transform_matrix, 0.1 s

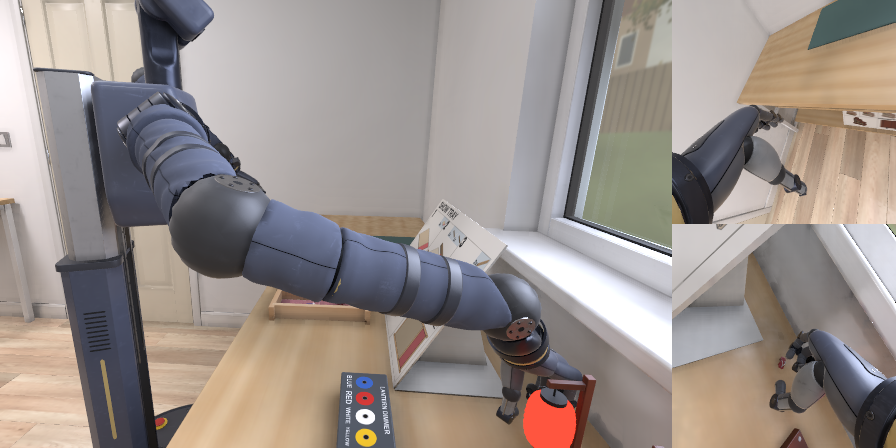R 542 -562 37, 1 -4 -100, 98 21 0, 23, tips 17 21 106, 17 73 108, 6 44 74, -10 40 66, -21 39 60. L 264 496 164, 0 0 -100, -94 -35 0, 96, tips 15 12 123, 21 -106 124, 4 -106 126, -12 -107 122, -28 -104 103. Base. Camera 147 -855 408, 32 92 -24, 94 -33 2
right matrix: -0.211 0.977 0.007 0.542 0.977 0.211 -0.040 -0.562 -0.041 -0.002 -0.999 0.037; gripper: 0.023; thumb: 0.017 0.021 0.106; index: 0.017 0.073 0.108; middle: 0.006 0.044 0.074; ring: -0.010 0.040 0.066; little: -0.021 0.039 0.060
left matrix: 0.349 -0.937 0.002 0.264 -0.937 -0.349 0.004 0.496 -0.004 -0.003 -1.000 0.164; gripper: 0.096; thumb: 0.015 0.012 0.123; index: 0.021 -0.106 0.124; middle: 0.004 -0.106 0.126; ring: -0.012 -0.107 0.122; little: -0.028 -0.104 0.103
base: 0.000 0.000 0.000

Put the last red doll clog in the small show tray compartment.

right matrix: -0.211 0.977 0.007 0.547 0.977 0.211 -0.040 -0.563 -0.040 -0.001 -0.999 0.036; middle: 0.006 0.044 0.073
left thumb: 0.015 0.013 0.123
